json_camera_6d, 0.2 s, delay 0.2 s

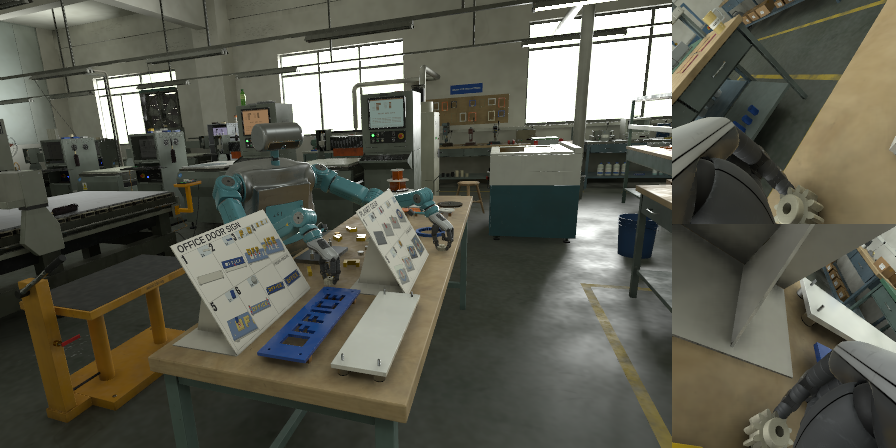R -19 182 1368, 5 97 23, 64 14 -75, 19, tips 15 21 124, 16 67 125, 6 44 70. L 432 92 1666, 6 97 23, -72 -12 68, 15, tips 15 -24 124, 16 -64 124, 7 -44 69. Base. Camera 518, -6 -97 -23
{"right": {"position": [-0.019, 0.182, 1.368], "rotation": [0.763, -0.189, 0.618, 0.644, 0.145, -0.751], "gripper": 0.019, "thumb": [0.015, 0.021, 0.124], "index": [0.016, 0.067, 0.125], "middle": [0.006, 0.044, 0.070]}, "left": {"position": [0.432, 0.092, 1.666], "rotation": [-0.690, 0.208, -0.693, -0.721, -0.120, 0.682], "gripper": 0.015, "thumb": [0.015, -0.024, 0.124], "index": [0.016, -0.064, 0.124], "middle": [0.007, -0.044, 0.069]}, "base": [0.000, 0.000, 0.000]}

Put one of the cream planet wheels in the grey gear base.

{"right": {"position": [-0.033, 0.130, 1.371], "rotation": [0.763, -0.190, 0.617, 0.644, 0.145, -0.751], "gripper": 0.005, "thumb": [0.016, 0.029, 0.123], "index": [0.017, 0.058, 0.123], "middle": [0.007, 0.044, 0.065]}, "left": {"position": [0.418, 0.036, 1.658], "rotation": [-0.696, 0.207, -0.688, -0.715, -0.120, 0.688], "gripper": 0.002, "thumb": [0.016, -0.032, 0.123], "index": [0.017, -0.056, 0.123], "middle": [0.007, -0.044, 0.064]}, "base": [0.000, 0.000, 0.000]}
